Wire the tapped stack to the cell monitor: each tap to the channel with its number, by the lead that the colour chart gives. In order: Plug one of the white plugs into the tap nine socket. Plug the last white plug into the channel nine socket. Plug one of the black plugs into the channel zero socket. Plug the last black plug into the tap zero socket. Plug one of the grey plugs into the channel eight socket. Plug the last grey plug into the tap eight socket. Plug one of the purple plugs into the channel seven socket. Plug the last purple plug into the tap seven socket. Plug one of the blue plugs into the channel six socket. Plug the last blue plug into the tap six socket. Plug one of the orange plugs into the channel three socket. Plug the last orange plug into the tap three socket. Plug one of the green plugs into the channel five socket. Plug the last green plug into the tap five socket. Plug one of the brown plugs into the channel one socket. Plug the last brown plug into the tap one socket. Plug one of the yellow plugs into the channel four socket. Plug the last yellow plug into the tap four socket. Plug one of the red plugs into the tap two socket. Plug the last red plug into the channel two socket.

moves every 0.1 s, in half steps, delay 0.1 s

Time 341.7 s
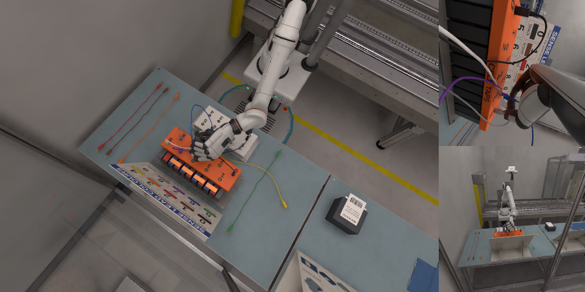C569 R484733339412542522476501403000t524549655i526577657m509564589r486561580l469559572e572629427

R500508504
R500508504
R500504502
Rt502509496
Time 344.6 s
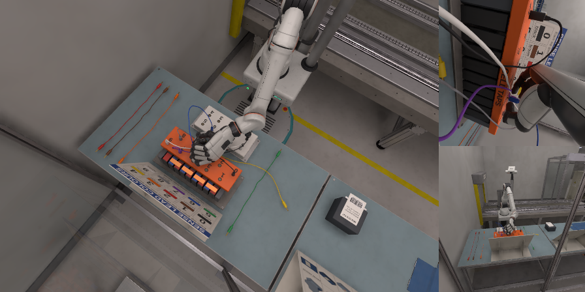C569 R484741339412543522476501403015t525541655i525592657m509562604r486557590l469556584e571631423

hold
Rr500500502
hold
R500496502
R500490502
R500480504
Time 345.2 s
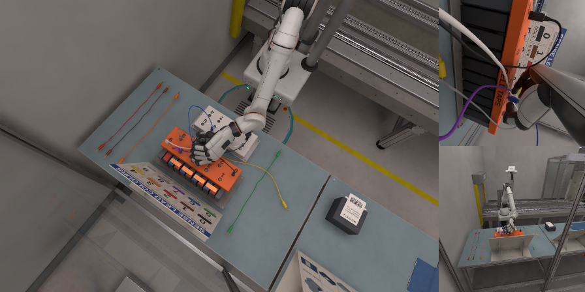C569 R484740339412543522476501403013t524542655i524591657m509562605r486557594l470556585e571631423

R500474504
R498472504
R498476502
R498482502
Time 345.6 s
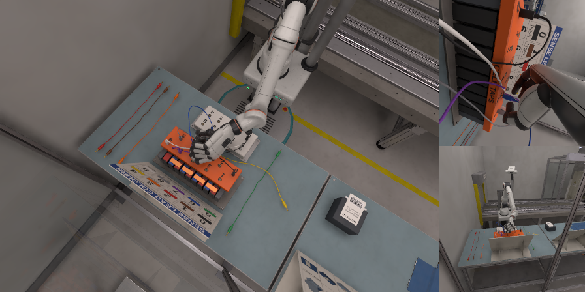C569 R484735339412543522476501403013t524542655i524591657m509562605r486557594l470556585e572630426

hold
hold
hold
Rt500504500i501495500
hold
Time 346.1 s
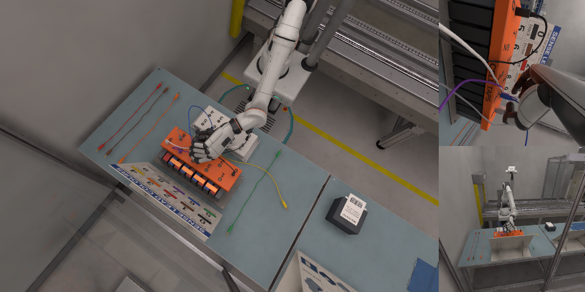C569 R484734339412543522476501403013t524542655i524591657m509562605r486557594l470556585e572629427

Rt500504500i501495500
Rt500503500i500495500
Ri500495500
Rt500503500i500495500
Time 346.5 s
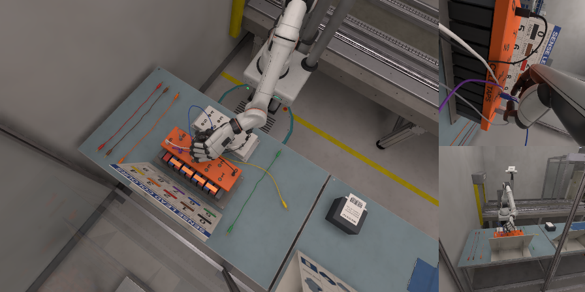C569 R484734339412543522476501403005t525547655i525584657m509562605r486557594l470556585e572629427

Rt500504500i501495500
Rt500504500i501494500
Rt500504500i501494500
Rt500504500i500495500
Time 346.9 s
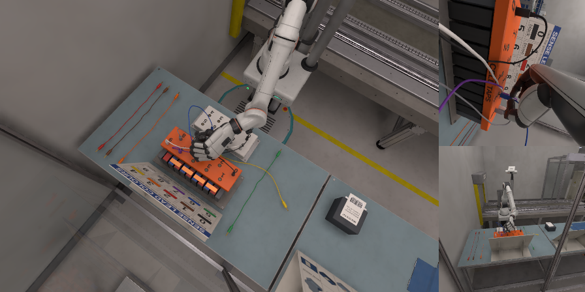C569 R484734339412543522476501403000t525551655i526578657m509562605r486557594l470556585e572629427

Rt500504499i500499499
Rt501506496i501494496m500500499r500501498l500500498
Rt502512493i503487492m500499495r500500496l500500496
Rt503517490i504482488r500500496l501500496
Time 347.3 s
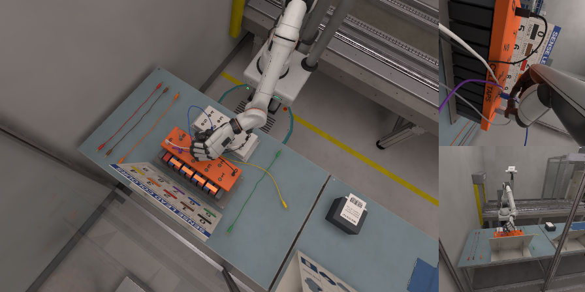C569 R484734339412543522476501403000t524553655i526577657m509562604r486557593l470556584e572629427

Rt502517491i503482489m500500495r500500496l501501496
Rt502518491i503481489m500500495r500500496l501501496
R502498502i504482489r500501496
Rm500500496r500501496l500501497
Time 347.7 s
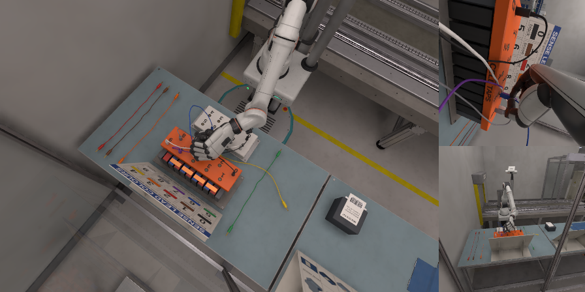C569 R484734340412543522476501403000t525553655i526576658m509562597r486557586l470557578e572629427

Rt502519490i504481488m500500496r500501496l500501497
hold
R500502502m500501496r499501497l500501497
R500506502
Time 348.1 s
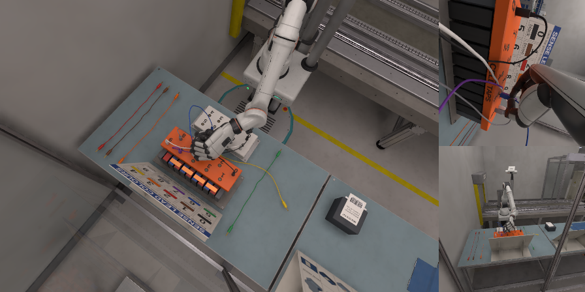C569 R484734339412543522476501403000t525553655i526576658m509562593r486558583l470558575e572629427

R502508502m500501497r499502498l500501498
R502510504
R502512504
R502514504m500501500r500502498
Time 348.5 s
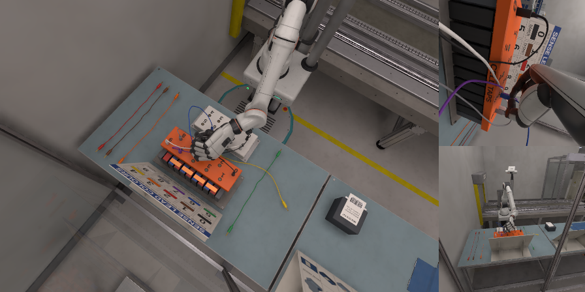C569 R484734339412543522476500403000t523554655i526576658m510563589r485559580l469559573e572629427

R502516504
R502518504
R502520504
R502520504
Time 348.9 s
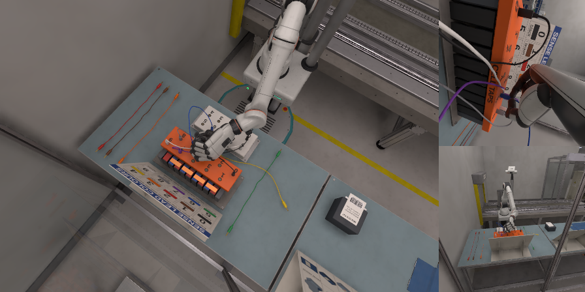C569 R484735339412543522476500403000t523554655i526576658m510564589r486561579l469559572e572630426

R502516504
hold
hold
R502508504i504482489r499500500
R502502504t503510494i502490493m500500503r500499502l501499502
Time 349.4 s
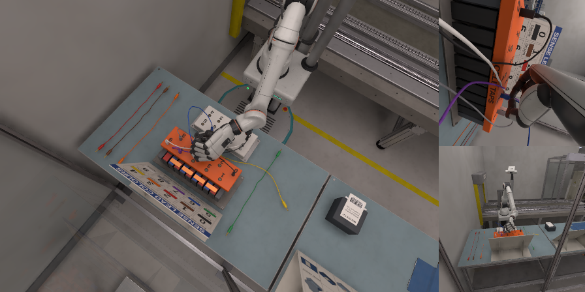C569 R484736339412543522476500403000t522554655i526575658m510564589r486561579l469559572e572630425

R502500504t502497499i500505497m499498511r500498505l501498507
Rt501490500i498515499m499500510r500497511l502496508
Rt501488501i498515500m500499506r500498507l501498509
Rt500491500m500500503
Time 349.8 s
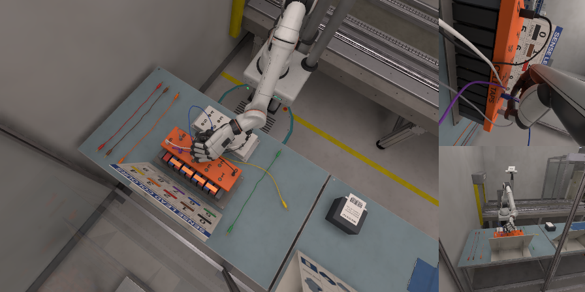C569 R484736339413543522476501403005t524548655i525585656m509563599r486558588l470556580e572630426

R502498502t501497500i500503500m500500503r500500503l500500503
Rm500500503
Rt500501500i500499500m500500503r500500503
Rm500500503r500500502
hold
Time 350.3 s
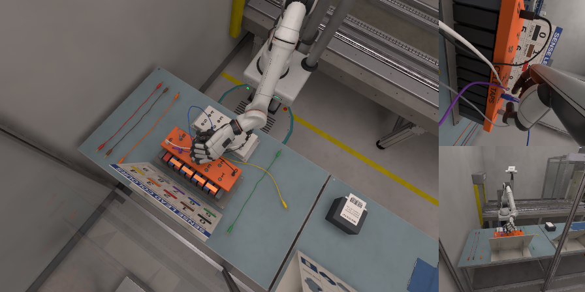C569 R484736339412543522476501403013t524543655i525591657m509562604r486557593l470555584e572630426

Rr500500501
Rm500500501
R506494500
R514490498
R522480496
R526468496498502500500
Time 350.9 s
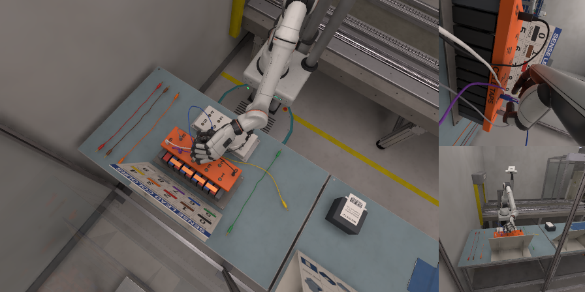C569 R486735339413543522476501403012t524543655i525591657m509562605r486557594l470555584e573629427

R520442494488508494500
R506420492478516490500
R478420496468524484500
R452438501462530479500
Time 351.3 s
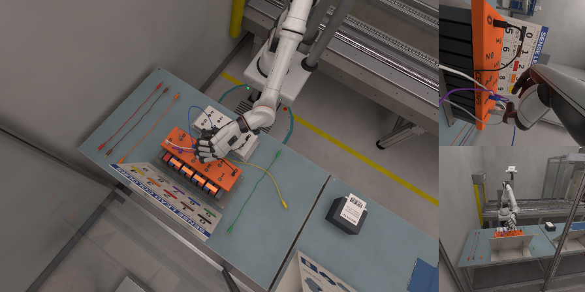C569 R490724337415548523470493405012t524543654i525591657m509562605r486557594l470555584e576627433

R432458505458532479500
R426472507458532479500
R424482509458532479500
R422488509458532481500
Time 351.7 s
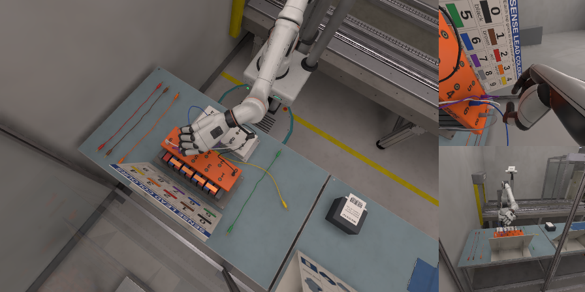C569 R478715338430567524447473420012t524543654i525591657m509562605r486557594l470555584e574626435

R420498511458532481500
R422504511458530481500
R420508513458530481500
R420514513458532481500
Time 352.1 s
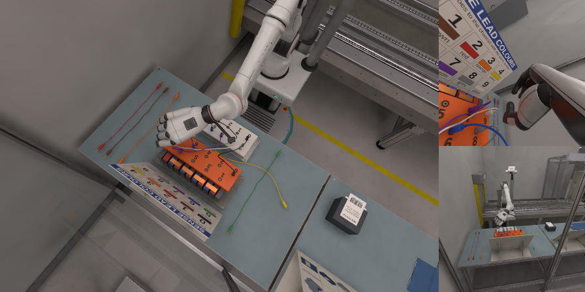C569 R462715339447584515425462446012t524543654i525591657m509562605r486557594l470555584e568628432

R420520515458532481500
R418526515458532483500
R418532515458532483500
R420538515458530481500
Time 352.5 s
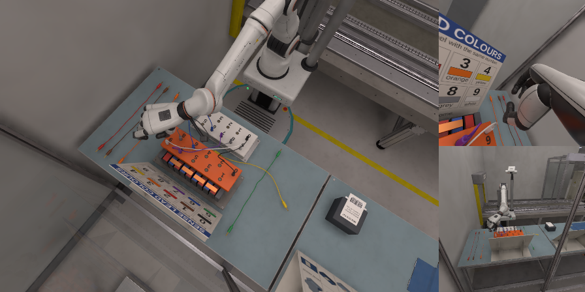C569 R442721341463593495409463482012t524543654i525591657m509562605r486557594l470555584e556633427

R418546517458532481500
R418552517458532481500
R418564515458532481500
R420574513458532483500
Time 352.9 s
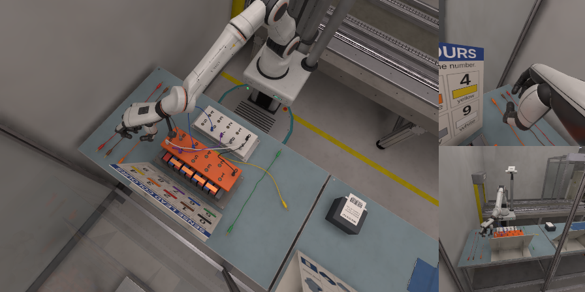C569 R427730343473593476404475510012t524543654i525591657m509562605r486557594l470555584e547639424

R426590511462530483500
R432602509464526486500
R450598505474520490500
R472580502486512496500
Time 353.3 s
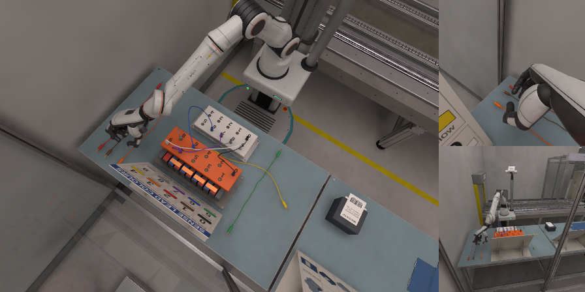C569 R411748344478586455407495535012t524543654i525591657m509562605r486557594l470555584e532651420

R488554498494506500500
R498536496
R502514496
R504504500500500500500
